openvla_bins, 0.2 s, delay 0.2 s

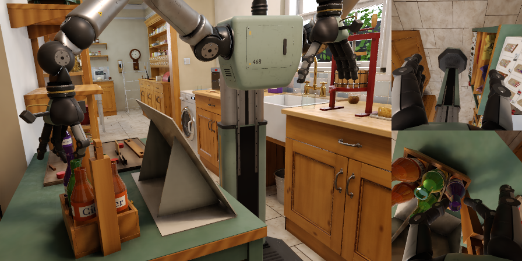R -303 65 701, 4 97 23, -87 -8 48, 27, tips 0 -23 144, 23 86 142, 0 21 146, -23 90 139. L 348 -147 774, 5 97 23, -96 11 -27, 126, tips 0 76 145, 23 -74 147, 0 -74 147, -23 -74 147. Base. Camera 1227, -5 -97 -23

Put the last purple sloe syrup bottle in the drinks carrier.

128 126 128 128 128 128 81 128 130 128 128 130 126 128 130 128 128 130 127 128 128 128 128 128 128 255 128 128 128 128 128 128 128 128 128 128 128 128 128 128 128
